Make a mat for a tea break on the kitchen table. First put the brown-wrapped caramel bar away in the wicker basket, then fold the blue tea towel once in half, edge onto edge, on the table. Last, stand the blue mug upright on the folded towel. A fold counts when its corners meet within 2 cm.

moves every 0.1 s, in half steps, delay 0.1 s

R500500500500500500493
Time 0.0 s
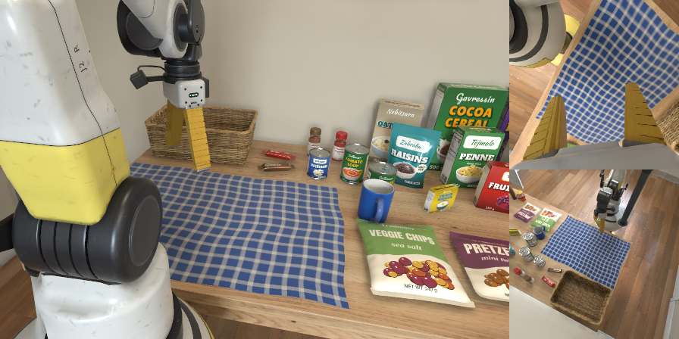C527 R472579410500600500443500582111e459471311

R513502525500504500500
R534506562500510500486
R550510590500514500500
R555512598500516500481
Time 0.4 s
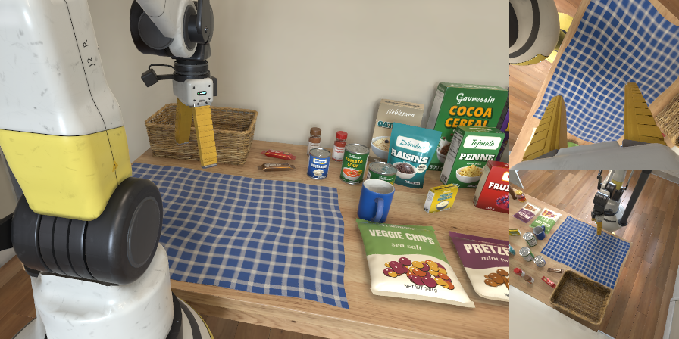C527 R477580418500600500447500585101e459470318

R553510595500516500500
R555510598500514498493
R553510595502514498500
R552510593502516498493
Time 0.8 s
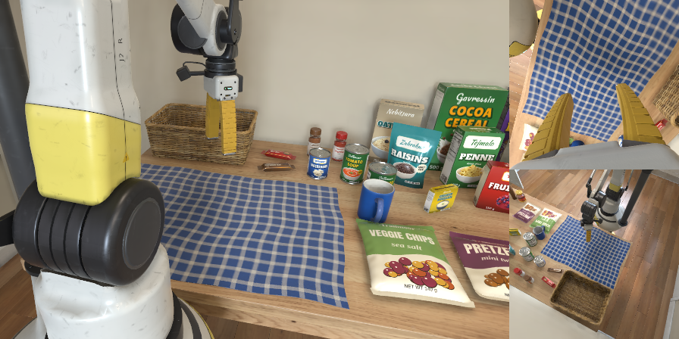C527 R489583438499600499457501590084e464470342

R551510595502516498500
R551510595502514498492
R553510595502514498500
R553510595502514498493
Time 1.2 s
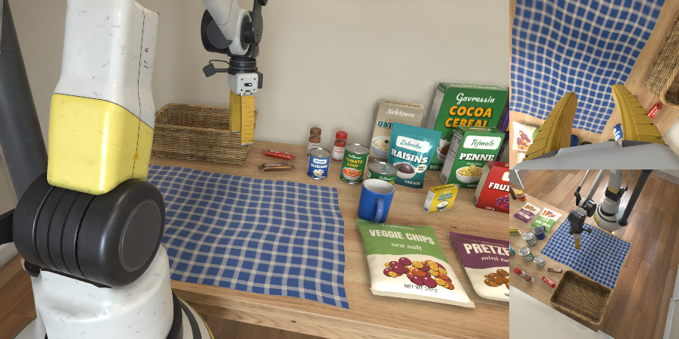C527 R500585458499600499467500594069e471475361

R551510595500514498500
R551510595502516498493
R550516592502516498500
R547526586502514498500
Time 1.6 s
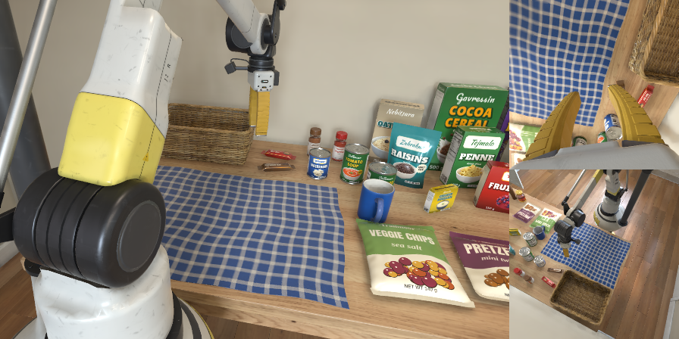C527 R511587478500600499478501598056e478485379

R543544577502510498500
R535562565
R529578555
R526588549
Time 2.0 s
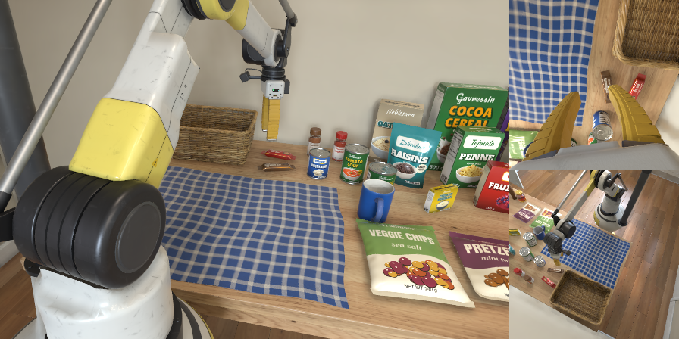C527 R519598494500600499484501599056e484499394

R519568535
R509532516
hold
hold
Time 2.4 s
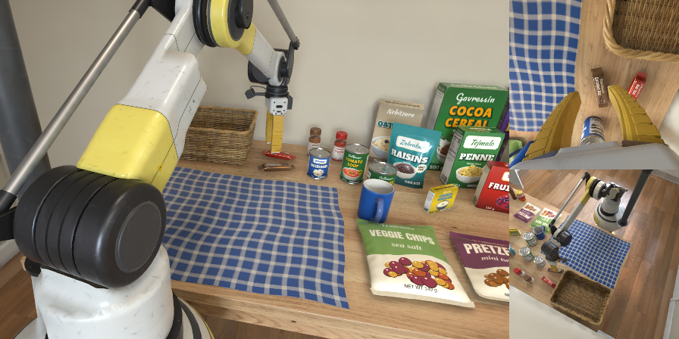C527 R523610500500600500484500599056e488510402

R502506502
R510532510
R520558521
R523570525
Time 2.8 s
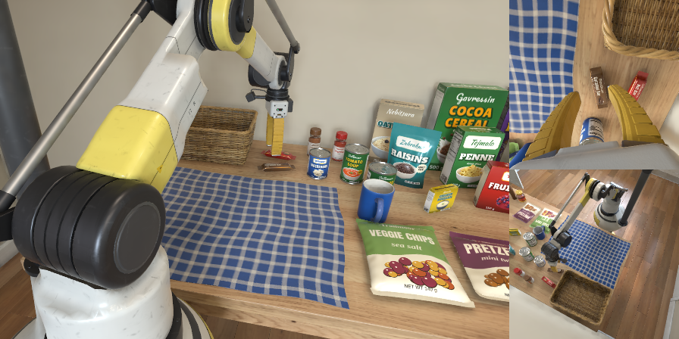C527 R524614501500600500484500599056e488512403

R518566520
R510558508
R503548503
R500526500
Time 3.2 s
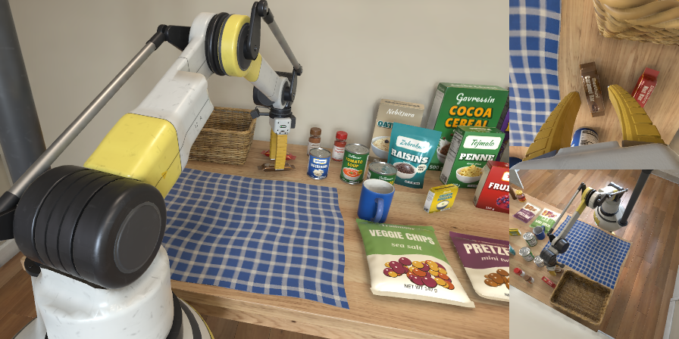C527 R527628504500600500484500599056e491523409

R500510500
hold
hold
hold
R500504500
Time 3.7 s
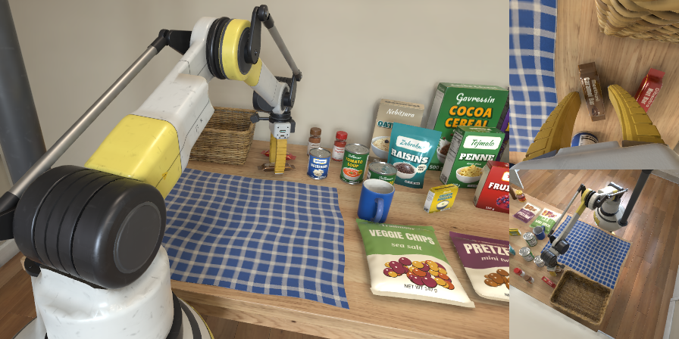C527 R527630504500600500484500599056e491525409

R500508500
R500512500
R500512500
R500500500
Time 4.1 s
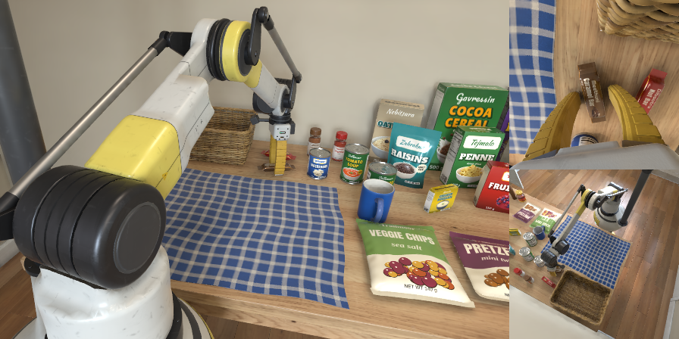C527 R527631504500600500484500599056e492526410

hold
hold
hold
hold
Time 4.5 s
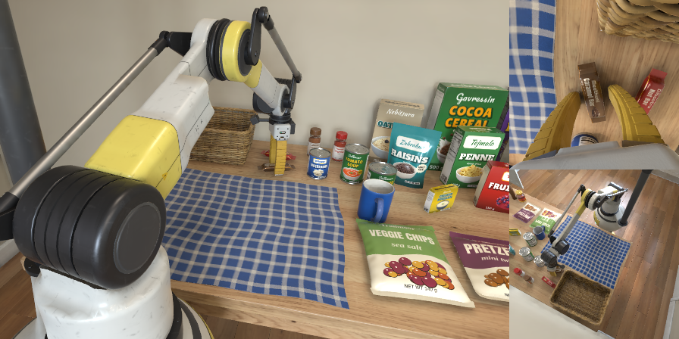C527 R527631504500600500484500599056e492526410

hold
R500502500500500500472
hold
hold
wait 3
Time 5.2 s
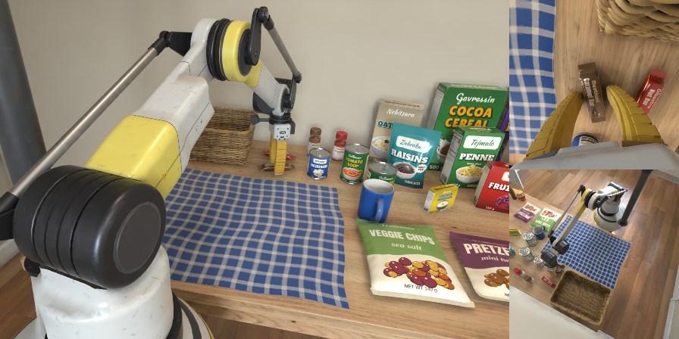C527 R527631504500600500484500599039e492526410

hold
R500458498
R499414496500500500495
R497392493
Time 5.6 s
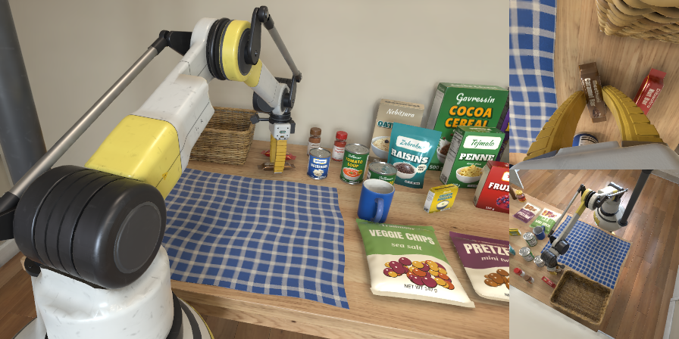C527 R527628505500600500484500599032e491524409

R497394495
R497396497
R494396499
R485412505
